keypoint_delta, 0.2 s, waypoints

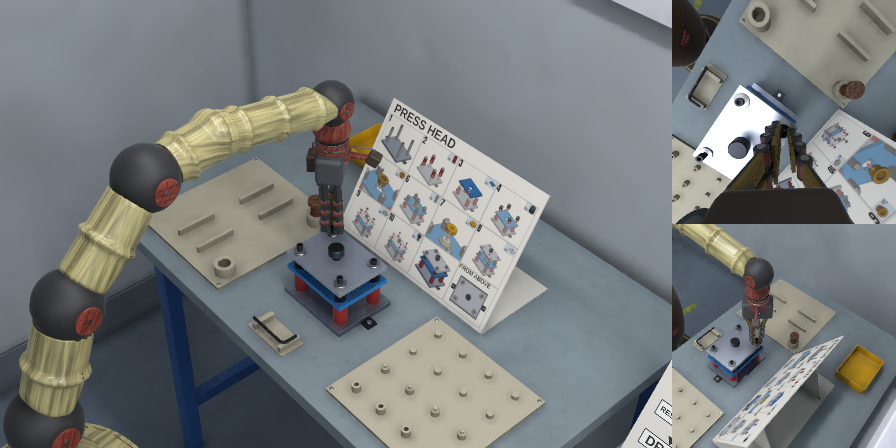R -21 1340 1567, 0 100 0, 17 0 99, 10. Base. Camera 1470, -1 65 76, 100 1 0

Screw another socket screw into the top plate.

R500501499490499510512499491 B500500500
